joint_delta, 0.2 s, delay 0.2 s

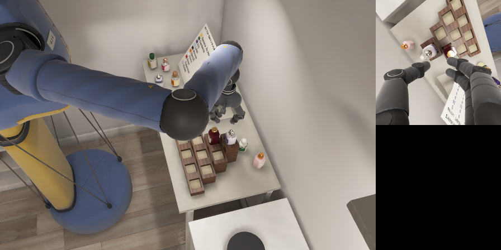R joints 107 43 -123 107 -67 2 5, 747 -300 270, 5 -4 -100, -84 55 -6, 37, tips 0 -31 176, 15 29 178, -15 29 178. Torso joints 883. Base. Camera 383 -1058 1456, 14 54 -83, 97 -25 1

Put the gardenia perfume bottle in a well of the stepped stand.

R518496468492547489193501t500499500i500500500m500500500 B500500500
